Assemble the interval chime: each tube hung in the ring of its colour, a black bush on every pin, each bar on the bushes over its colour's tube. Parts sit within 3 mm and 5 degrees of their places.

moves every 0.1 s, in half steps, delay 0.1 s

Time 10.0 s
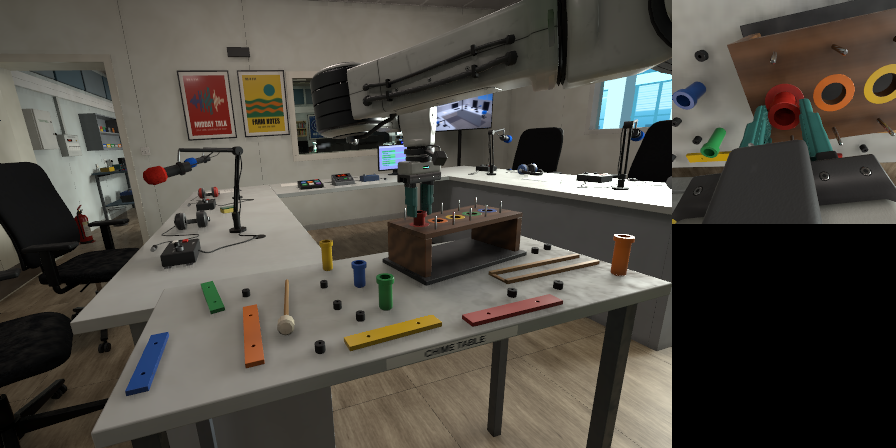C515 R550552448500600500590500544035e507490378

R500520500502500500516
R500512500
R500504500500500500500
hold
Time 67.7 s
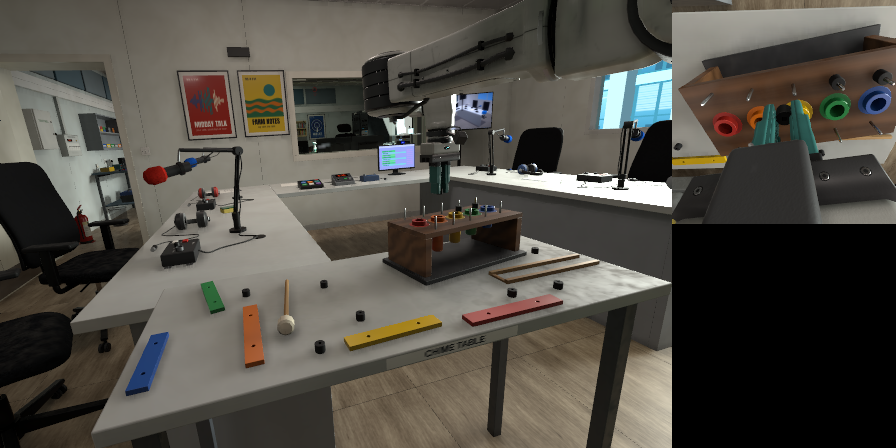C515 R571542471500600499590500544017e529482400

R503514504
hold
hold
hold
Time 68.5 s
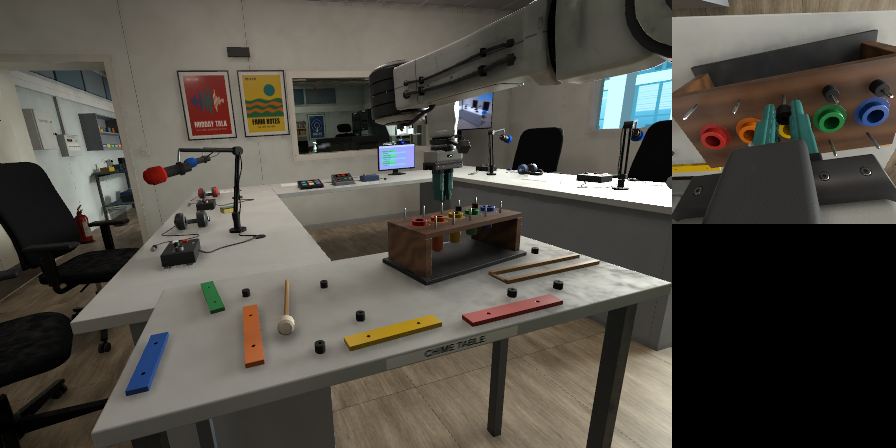C515 R572547472500600500590500544017e530485401

R500530500
R502534500
R500528500e502508500
R500520500500500500515
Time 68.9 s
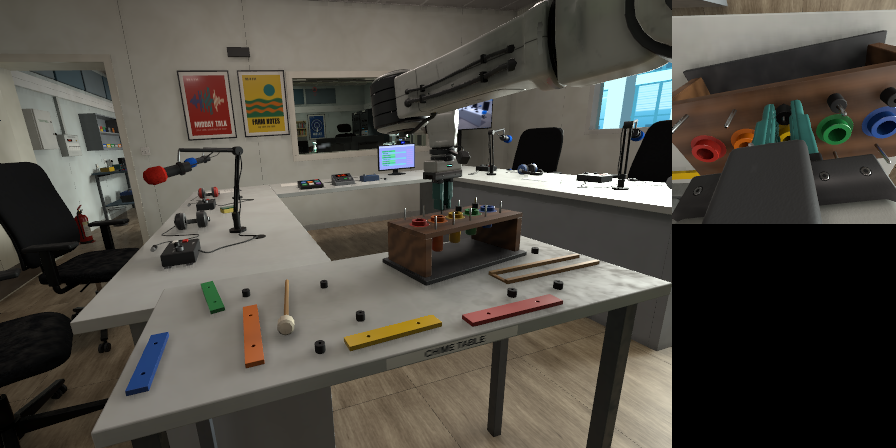C515 R572553472500600500590500544017e531488401

R500510498
hold
R500500500
hold
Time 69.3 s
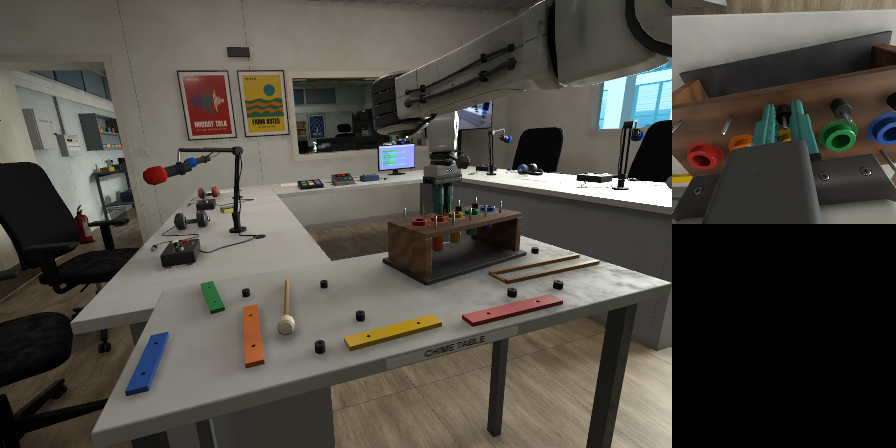C515 R572555472500600500590500544027e531488401

R500500500
hold
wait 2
R500476498
R493454495
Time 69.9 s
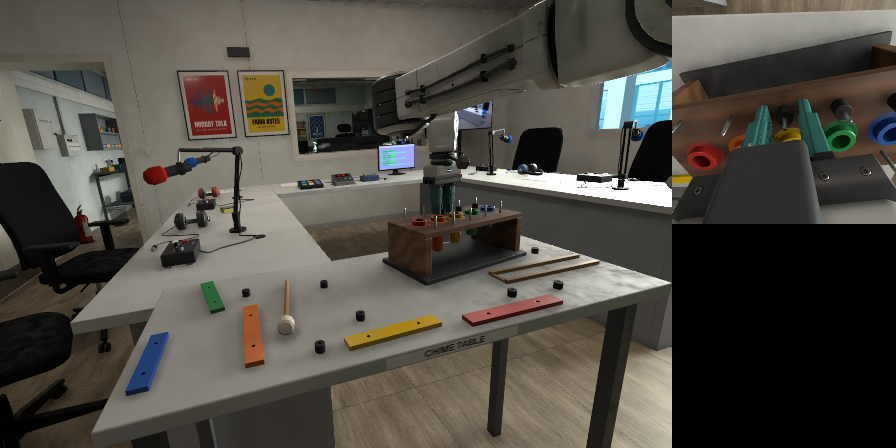C515 R572555472500600500590500544032e531488401

R469442485
R444444472
R419460458e434476449
R408482452e430486440
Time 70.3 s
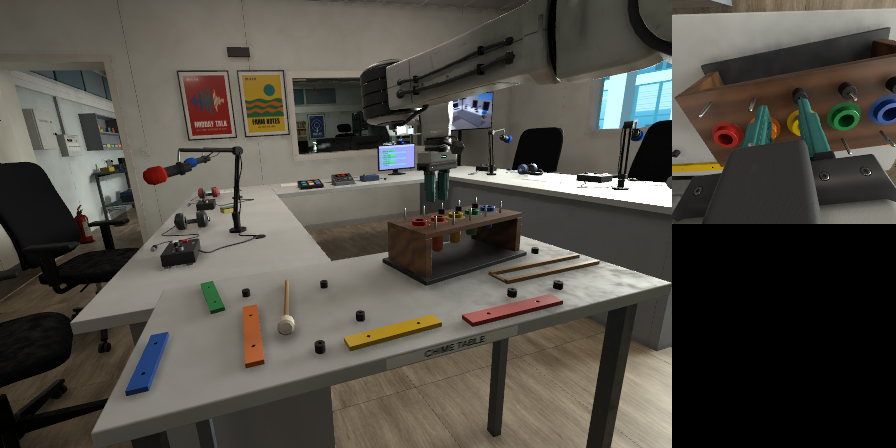C515 R563543467500600500590500544032e521482394

R401500449e434494437
R401510449
R401514449
R404518451
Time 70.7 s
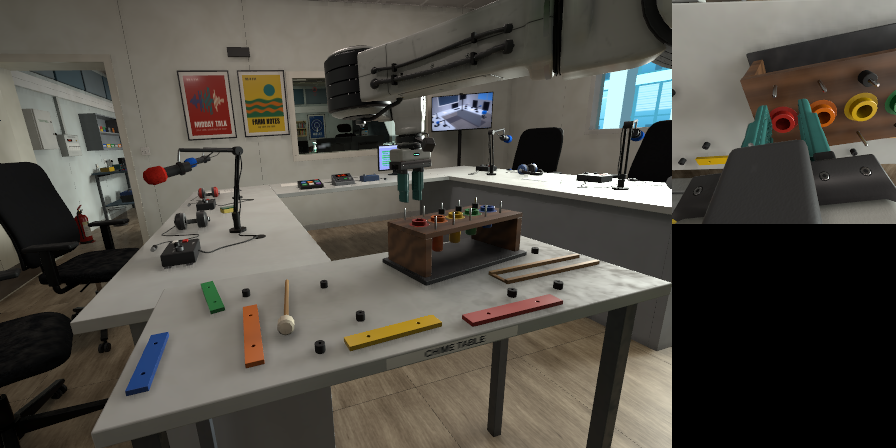C515 R545543458500600500590500544032e510482383

R404524451e455508431
R404528451
R404528451
R405534450
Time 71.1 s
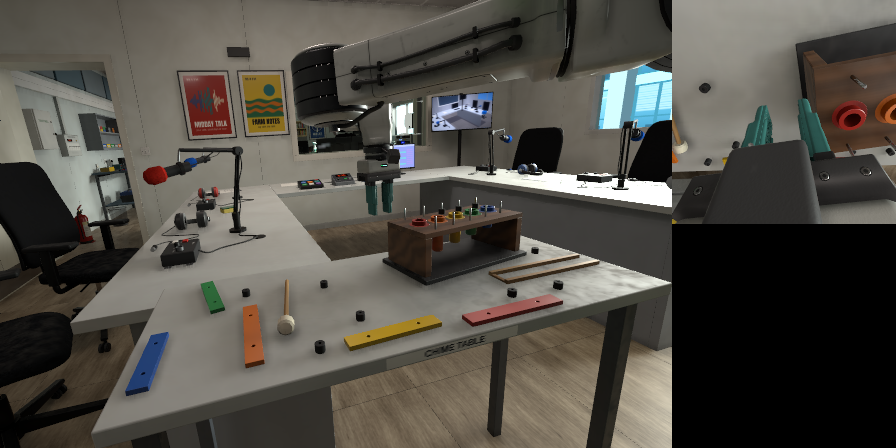C515 R523548447501600500590500544032e500485368

R406540452e477518439
R410546453e482518446
R415554457500500502500e486520456
R424564461
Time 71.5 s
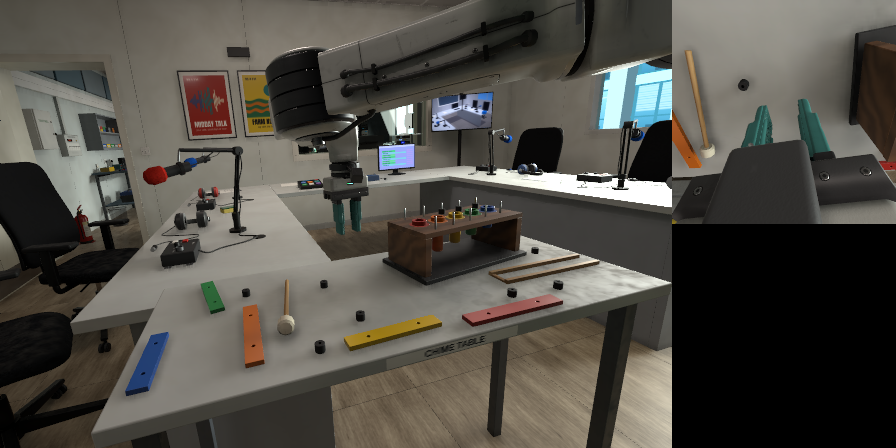C515 R503556436501600500590500544032e495489355

R442566470
R462564479
R480552489
R493534495
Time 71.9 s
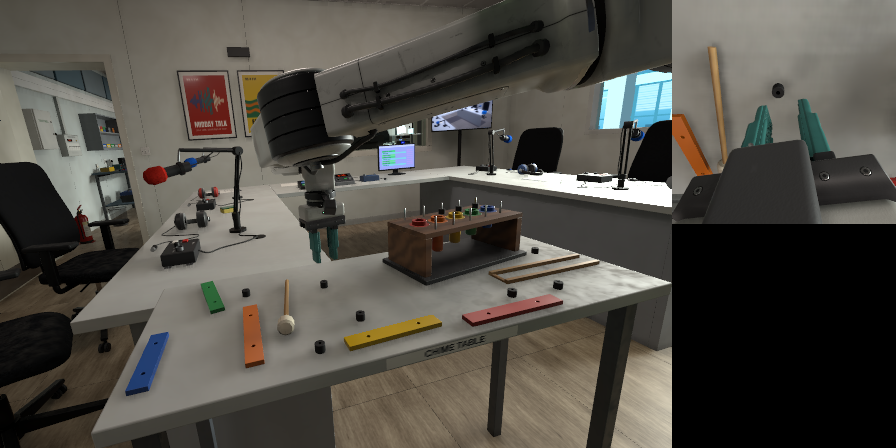C515 R490571430500600500590500544032e494496349

R498516498
R500504500
hold
hold
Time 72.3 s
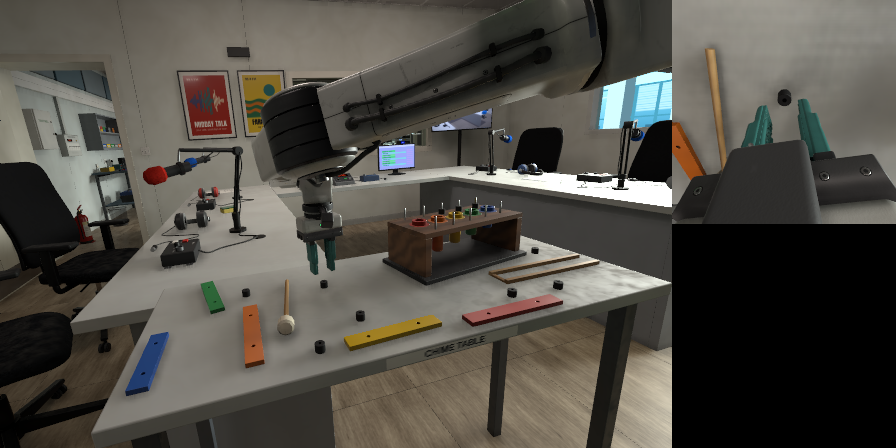C515 R489576429500600500590500544032e495499349

hold
hold
R502498500
hold
R500498500
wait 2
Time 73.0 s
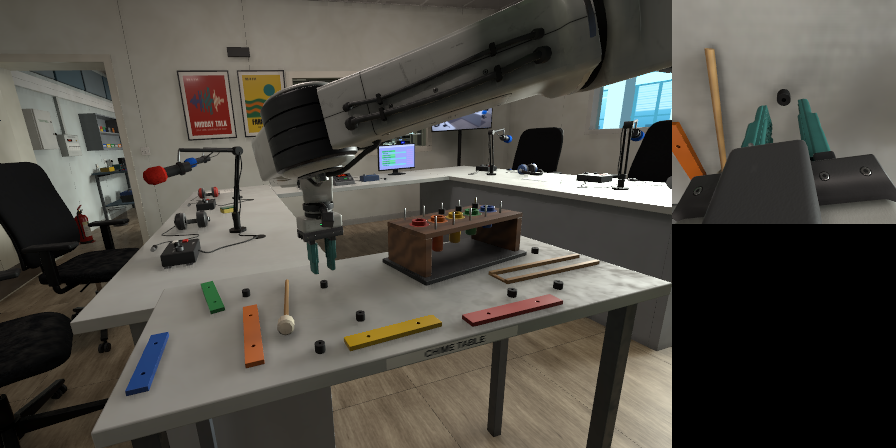C515 R489575429500600500590500544032e495499349

R500508500
R500518500
R500528500
R500534500e505512507
R500532500
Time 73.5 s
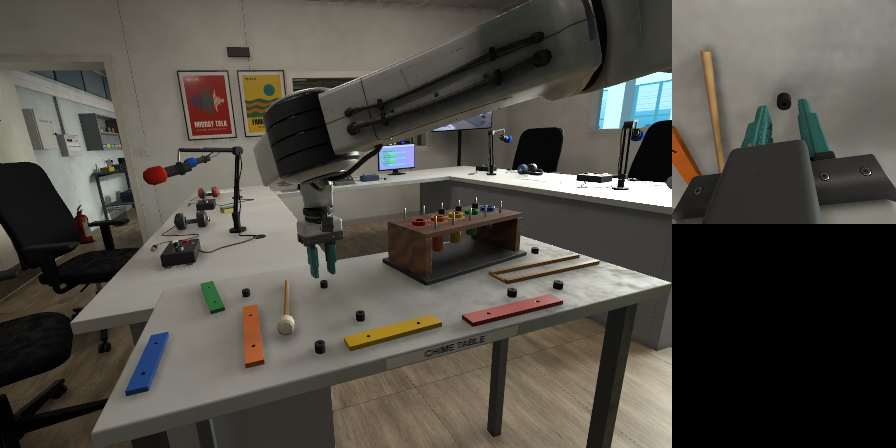C515 R489579429500600500590500544032e495501349

R502524500500500500468
R502516500
R500510500
hold
